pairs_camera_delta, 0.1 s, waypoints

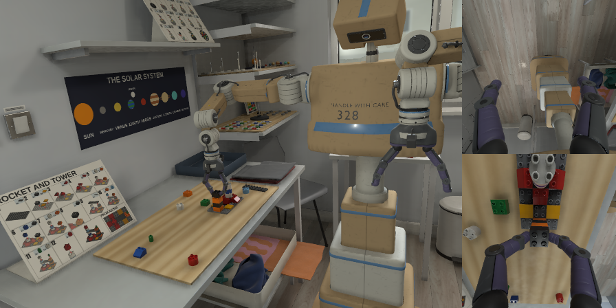R -59 157 1293, 11 95 28, 88 4 -48, 25, tips 0 -21 146, 0 21 145. L 426 71 746, 10 96 27, -88 -4 48, 126, tips 0 75 146, 0 -74 147. Base. Camera 591, -10 -96 -27

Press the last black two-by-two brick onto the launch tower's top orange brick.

R: position x=+0 y=+2 z=+0 rotation rx=-0.4 ry=-0.3 rz=+0.3 grip=-14 thumb thumb_x=+0 thumb_y=+18 thumb_z=-7 index index_x=+0 index_y=-25 index_z=-10 | L: position x=+0 y=+0 z=+0 rotation rx=+0.0 ry=+0.0 rz=+0.1 | base forward=-1 left=+0 turn_left=+0.0
